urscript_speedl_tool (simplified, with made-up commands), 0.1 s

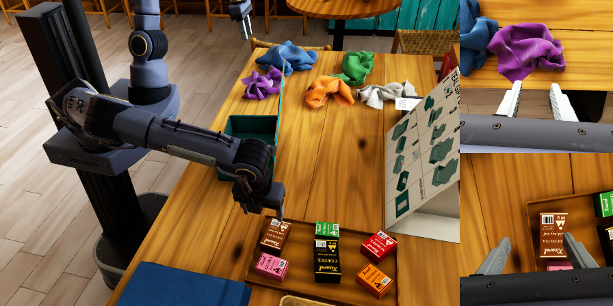R 21 707 636, 9 97 24, 93 0 -36, 74. L 15 568 1423, 16 98 -6, -35 0 -94, 40. Base. Camera 808, -5 63 78, 100 9 0

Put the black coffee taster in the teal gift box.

right: speedl(in_tool([0.004, -0.001, -0.001, 0.00, 0.00, 0.00]), a=5)
right: rq_move(82)
left: speedl(in_tool([-0.001, -0.004, 0.001, 0.00, 0.00, 0.00]), a=5)
left: rq_move(163)
set_base([0.002, -0.010, 0.02])
